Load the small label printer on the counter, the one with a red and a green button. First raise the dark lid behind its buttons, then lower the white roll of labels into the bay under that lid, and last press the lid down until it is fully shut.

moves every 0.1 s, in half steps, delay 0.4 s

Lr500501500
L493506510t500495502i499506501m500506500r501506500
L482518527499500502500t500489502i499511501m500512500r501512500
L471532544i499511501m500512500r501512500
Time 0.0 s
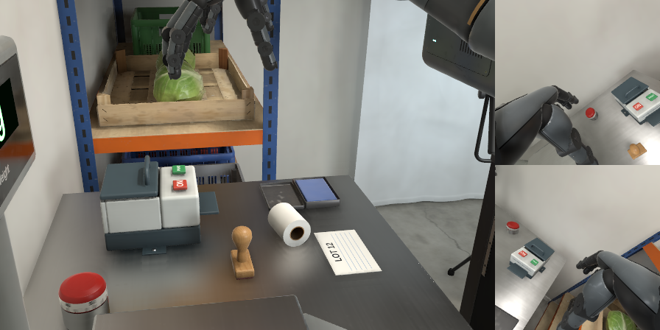C524 R495535501499600500401499485096t517487622i529606624m506607625r482607621e546519587 L492533408500600500599500515096t517513622i529394623m506393625r482393621e580525359

L462542557501500503500t500489500i499512500m500512500r501512500
L457546563500500504500t500490500i499512500m500512500r501512500
L456548565500500504500t500490500i499511500m500512500r501512500
L458546564500500504500t500489500i499511500m500512500r501512500
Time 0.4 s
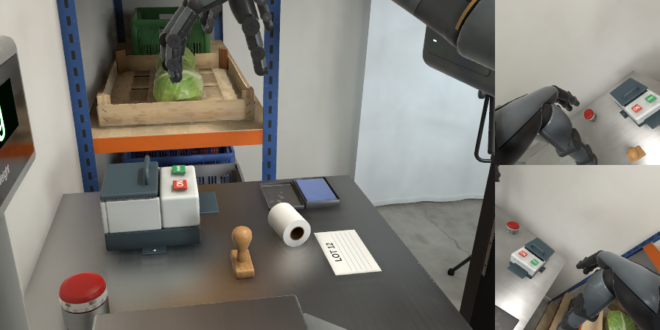C524 R495535501499600500401499485096t517487622i529606624m506607625r482607621e546519587 L489536411499600500599501515086t517505624i528403625m506402625r483402621e578526360

L458546564500500504500t500490500i500505500m500505500r500505500
L457546563500502504500t500491500i500505500m500505500r500505500
L457548563500502504500t500499500m500502500
L457548563500500504500t500490499i499509499m500506499
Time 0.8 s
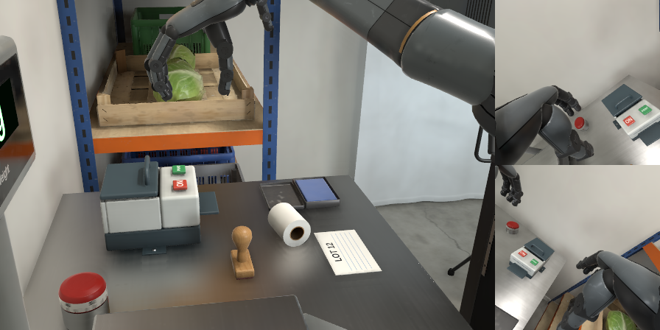C524 R495535501499600500401499485096t517487622i529606624m506607625r482607621e546519587 L479547427497600499599503515057t517492624i527418625m506418625r484419621e566533370

L458548564500500504500t500498500i500502500m500502500
L458550560500500504500t500490498i500505499m500503499e471512548
L458554551500500504500t500502500i500497500m500499500e476510544
L464554536500500504500
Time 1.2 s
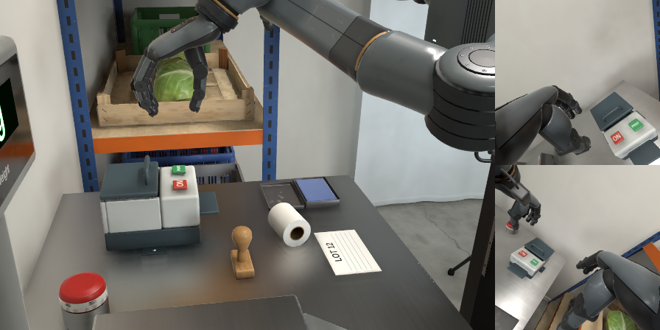C524 R495535501499600500401499485096t517487622i529606624m506607625r482607621e546519587 L470556439495600499599505514046t517485624i526423625m506422625r485423621e559536378

L471554521
L479544510
L487532500
L493520496t500501500
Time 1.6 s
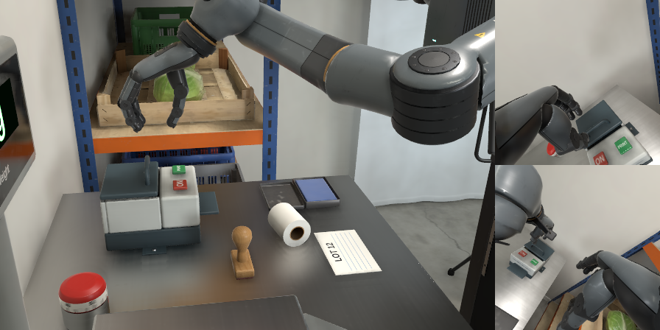C524 R495535501499600500401499485096t517487622i529606624m506607625r482607621e546519587 L461567452492600498599508514037t517479623i526426624m506425624r485423621e552539389

L498510499
hold
L500500500
hold
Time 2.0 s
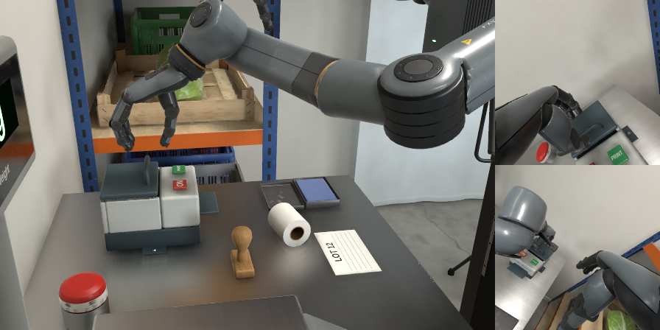C524 R495535501499600500401499485096t517487622i529606624m506607625r482607621e546519587 L457576453492600498599508514041t517482624i526424624m506424624r485423621e551542394

hold
L498520499t500497500i500503500m500503500r500504500
L496542500t500495500i500504500m500504500r500505500
L496548500i500504500m500504500r500505500
L496542498t500496500i500504500m500504500r500505500
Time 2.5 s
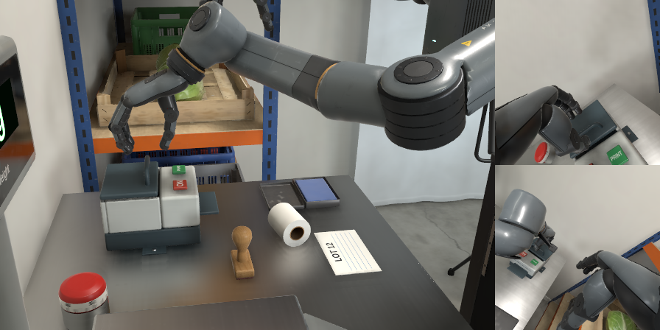C524 R495535501499600500401500485096t517487622i529606624m506607625r482607621e546519587 L456577453491600499599509514042t517482623i526424624m506424624r485423621e551542394

L498526499t500496500i500504500m500504500r500505500
Lt500496500i500504500m500504500r500505500
Lt500496500i500504500m500504500r500505500
Lt500496500i500504500m500504500r500505500
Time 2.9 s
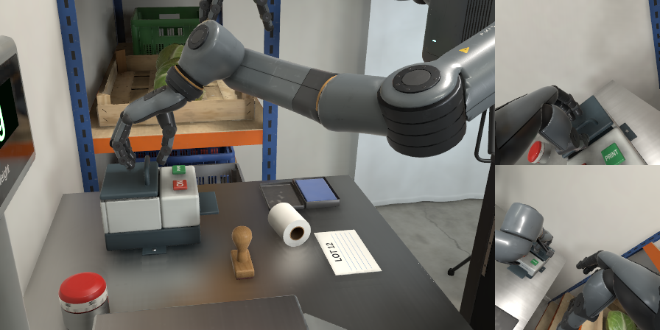C524 R495535501499600500401500485096t517487622i529606624m506607625r482607621e546519587 L455585453492600498599509514034t517478624i526428624m506428624r485428621e552545396

Lt500496500i500504500m500504500r500505500
Lt500496500i500504500m500504500r500505500
Lt500496500i500504500m500504500r500505500
Lt500496500i500504500m500504500r500505500
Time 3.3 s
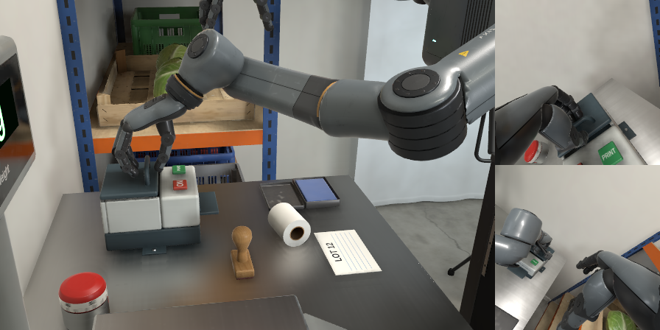C524 R495535501499600500401499485096t517487622i529606624m506607625r482607621e546519587 L455587453491600499599509514024t517474624i525433624m506433624r486435621e552546396

Lt500496500i500504500m500504500r500505500
Lt500495500i500504500m500504500r500506500
Lt500495500i500504500m500504500r500506500
Lt500495500i500505500m500504500
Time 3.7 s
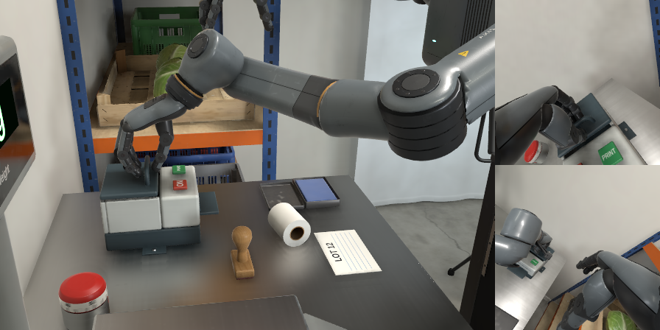C524 R495535501499600500401500485096t517487622i529606624m506607625r482607621e546519587 L455587453491600499599509514015t517469624i525438624m506438624r486441621e552546396

Lt500495500i500505500m500504500
Lt499500500i500505500m500504500r500501499
Lm500504500
L498496499t501488496i500505498m500501499r500503499
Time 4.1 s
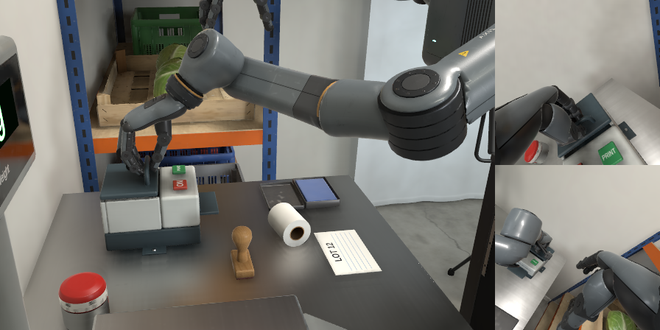C524 R495535501499600500401500485096t517487622i529606624m506607625r482607621e546519587 L455587453491600499599509514003t517463624i524443625m506443624r487447622e552546396

L496492500t503477491i499510495m500503497r500503498
L494486499t504469486i499514493m500505497r500505498
L487478498500500500500t504471486
L481468497i499512494
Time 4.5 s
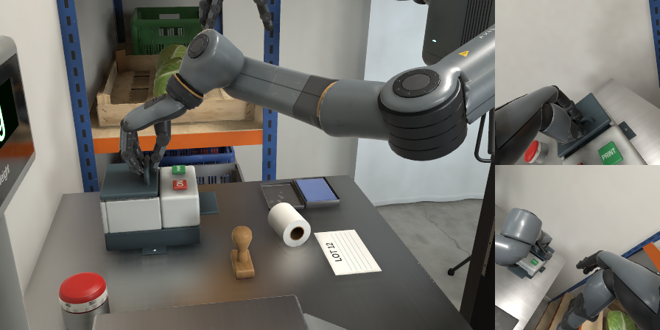C524 R495535501499600500401500485096t517487622i529606624m506607625r482607621e546519587 L455587453492600499599509514000t516463624i524448625m506448624r487448621e552546396

L475460496502498501500t505471486i499512494m500503498e484472505
R500500500 L470456494e480468508
L473476495499500497500t504476489i499515493m500504498r500505498e484480514
L471478494499500497500
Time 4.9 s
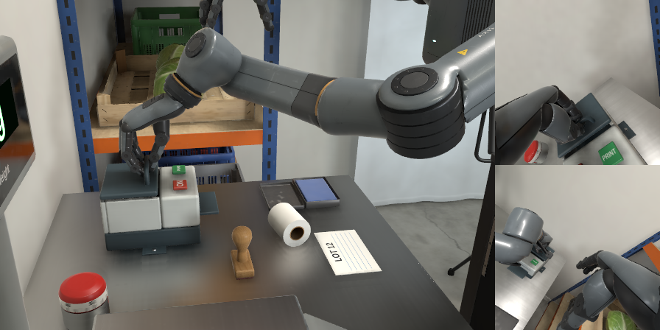C524 R495535501499600500401499485096t517487622i529606624m506607625r482607621e546519587 L455586453493600499599507514000t516461623i524450623m506450622r487449621e551546397

L471480494
L473484495
L477486497500500500500
L487490498t505476488i499514493r500503499
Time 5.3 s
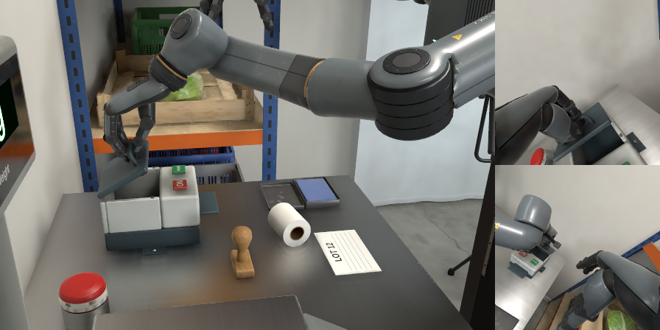C524 R495535501499600500401500485096t517487622i529606624m506607625r482607621e546519587 L448579452494600499599506515000t516457622i524449624m506449622r487449621e548540399

L497492501500500500500
L502494501
hold
L502496501t504481492i499511495m500503498r500503499
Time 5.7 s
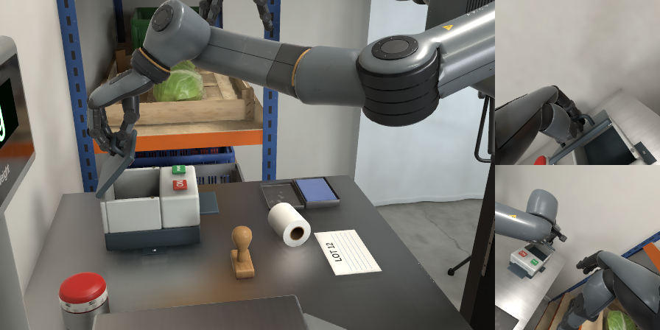C524 R495535501499600500401500485096t517487622i529606624m506607625r482607621e546519587 L443576452495600499599505515000t515456622i524449623m506449623r487450621e545538403

L500496500t501494498i500504499m500501500r500501500
L498496499t500501500i500499500m500499500r500499500
Lt500501500i500499500m500499500r500499500
Lt500501500i500499500m500498500r500498500
Lt500501499i500498499m500497500r500497500
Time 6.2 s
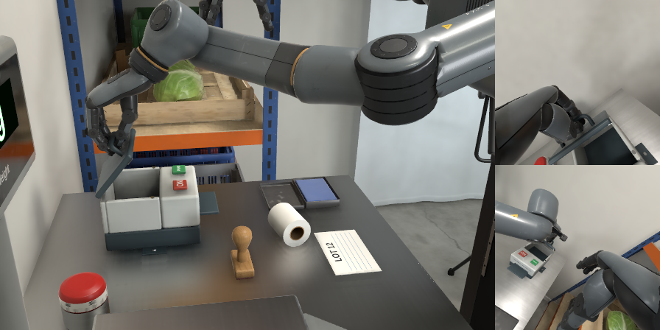C524 R495535501500600500401500485096t517487622i529606624m506607625r482607621e546519587 L443576452495600499599505515000t515457622i524449624m506449623r487450621e545538403

L500496500t500505500i501494500m500494501r500498498
L502484501t501509500i501492500m500492501r499492499
L504470500t501510501i501493501m500493501r499492500
L511458501499500502500t501506501i500495501m500495501r499494500
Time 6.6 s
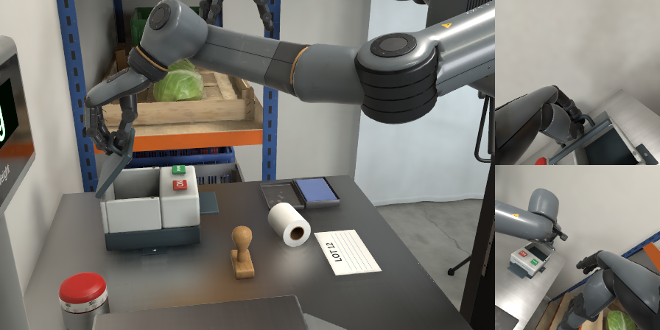C524 R495535501499600500401500485096t517487622i529606624m506607625r482607621e546519587 L443576451495600499599506515000t515459622i524447624m506447623r487447621e545537403

L521458502498500508500r500495500
L538472504497500519500r500498500
L553490507494500529500e533526447
L559502508494500533500e540532448
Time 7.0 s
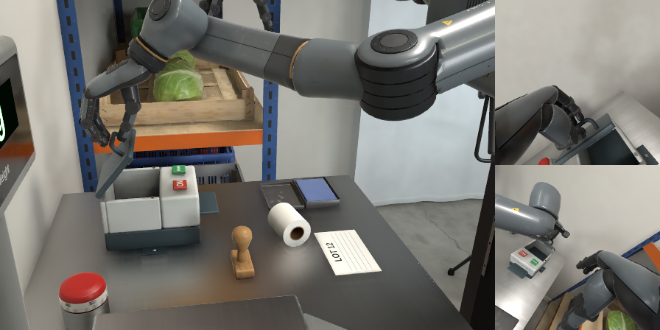C524 R495535501500600500401500485096t517487622i529606624m506607625r482607621e546519587 L443571452494600499599506515013t516468623i525439624m506439624r486439621e545536403

L561508508494500533500e541536456
L555516510494500533500e540538466
L549524509494500533500e538538474
L541536507496500534500e539540481
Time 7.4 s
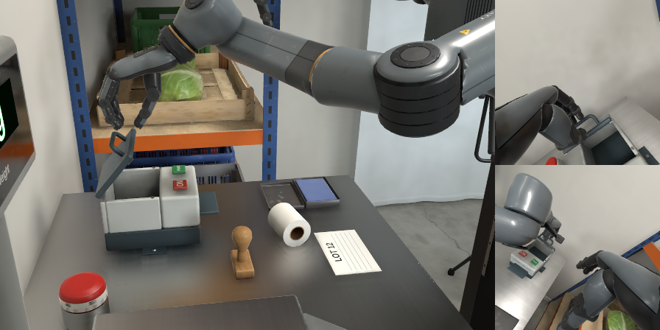C524 R495535501500600500401500485096t517487622i529606624m506607625r482607621e546519587 L453566453474597496596526514015t516469623i525437625m506437624r486437621e551540392

L533550506495500536500e537542490
L521556504493500535500
L508558502494502533500
L483552498496502525500
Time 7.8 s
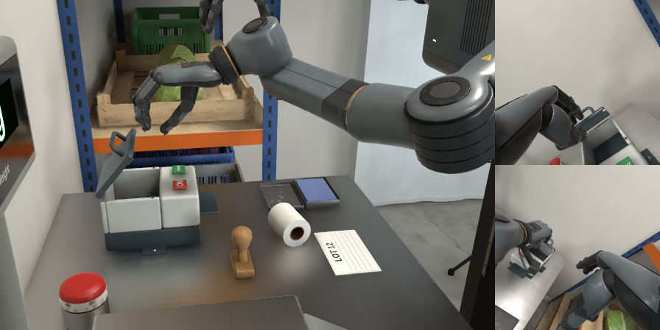C524 R495535501500600500401500485096t517487622i529606624m506607625r482607621e546519587 L462569454453588493587547513015t516469623i525437625m506437624r486437621e558546387

L460540495497500514500
L447510493499500506500e479492519
L445482492
L446466491502500496500
